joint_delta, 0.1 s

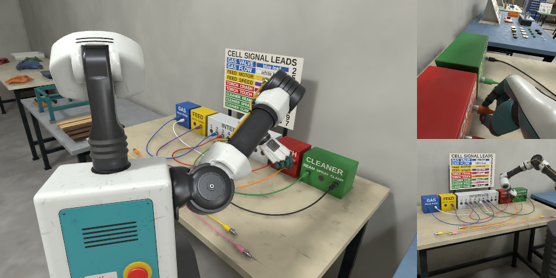R joints -33 134 77 -80 83 -6, 414 -579 56, 17 -46 -87, -94 -35 0, 1, tips 12 36 123, 16 59 125, 7 45 62, -10 43 56, -22 42 51. Torso joints 217. Base. Camera -412 -78 587, 89 -20 -42, -22 -98 1

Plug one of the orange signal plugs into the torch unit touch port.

R492503490502497498499t509531486i507468483m500499501r500500500l501500500 B500500500
